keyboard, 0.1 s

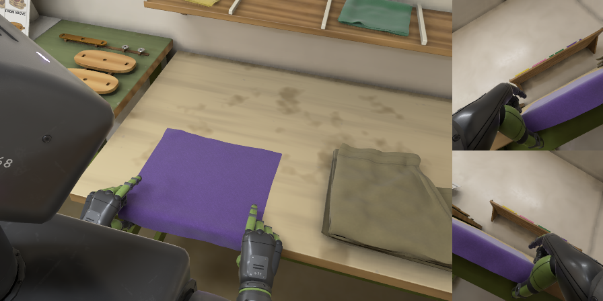R 74 699 500, 3 50 86, 15 -86 50, 61, tips 15 -5 125, 15 99 125, 7 43 74, -10 40 66, -21 39 60. L -180 696 573, 43 51 75, -15 86 -50, 61, tips 15 5 124, 15 -99 125, 7 -43 74, -10 -40 66, -21 -39 59. Base. Camera 696, 2 68 73, 100 -3 0

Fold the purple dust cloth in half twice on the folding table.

R> r3 s2 x1 L> a1 r3 s1 x1
